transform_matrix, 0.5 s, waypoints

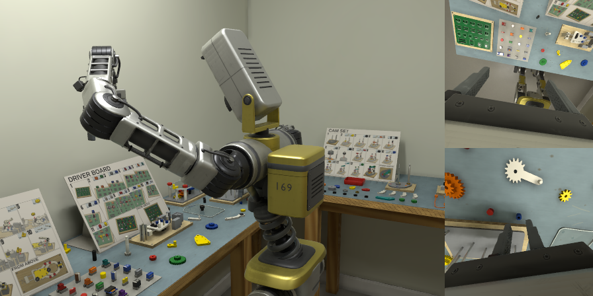R 441 -590 52, 10 4 -99, -36 93 0, 28. L 403 236 462, 0 0 -100, 0 -100 0, 110. Base. Camera -470 1035 629, 52 -83 -19, -85 -52 -2
right matrix: -0.929 -0.355 0.100 0.441 -0.353 0.935 0.038 -0.590 -0.107 0.000 -0.994 0.052; gripper: 0.028
left matrix: 1.000 0.001 0.001 0.403 0.001 -1.000 0.000 0.236 0.001 0.000 -1.000 0.462; gripper: 0.110
base: 0.000 0.000 0.000

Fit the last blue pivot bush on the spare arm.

right matrix: -0.929 -0.355 0.100 0.441 -0.353 0.935 0.038 -0.588 -0.107 0.000 -0.994 0.020
left matrix: 1.000 0.001 0.001 0.403 0.001 -1.000 0.000 0.236 0.001 0.000 -1.000 0.463
